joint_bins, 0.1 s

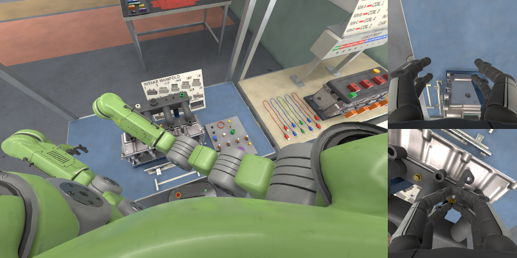R joints -52 36 14 58 118 139 48, 449 221 276, 12 -9 -99, -61 78 -15, 0, tips 18 -7 146, 18 6 146, -18 7 147, -18 -9 147. L joints 52 -17 67 57 129 136 -92, 334 518 237, 0 -1 -100, 98 18 0, 84, tips 18 50 146, 18 -50 147, -18 -50 147, -18 50 147. Torso joints 811. Base. Camera 96 -5 917, 45 -7 -89, -14 -99 0

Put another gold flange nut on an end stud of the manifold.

128 128 128 128 128 128 128 0 128 128 128 128 128 128 128 128 128 128 128 128 128 128 128 128 128 128 128 171 128 128 128 128 128 128 128 128 128 128 128 128 128 128 128 128
